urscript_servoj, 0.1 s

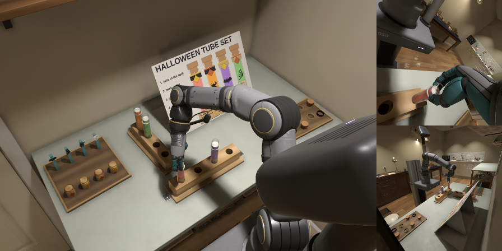R joints 32 34 39 93 10 83 -129, 412 58 149, -2 1 -100, -67 75 2, 18, tips 13 22 104, 20 52 106, 6 53 105. Torso joints 593. Base. Camera -75 363 960, 55 -38 -74, -57 -82 0
servoj([0.5560, 0.5867, 0.6766, 1.6300, 0.1722, 1.4525, -2.2435])
rq_move(198)
set_thumb([0.013, 0.022, 0.104])
set_index([0.020, 0.052, 0.106])
set_middle([0.006, 0.053, 0.105])
set_torso([0.593])
set_base([0.000, 0.000, 0.0000])

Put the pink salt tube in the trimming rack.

rq_move(203)
set_thumb([0.013, 0.021, 0.104])
